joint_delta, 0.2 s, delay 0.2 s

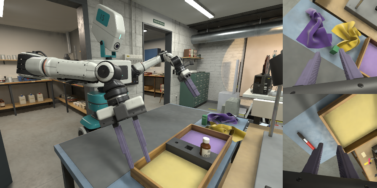R joints 104 44 -107 76 -90 63 -107, 654 -300 109, 41 4 -91, 58 76 30, 36. L joints -39 122 42 114 80 -59 -84, 547 331 179, 57 8 -82, 57 -76 32, 49. Torso joints 353. Base. Camera 892 -532 364, -68 70 -20, 72 70 -1

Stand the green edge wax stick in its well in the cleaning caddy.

R480497506441525518280500 L461506465527379573442500 B500500500
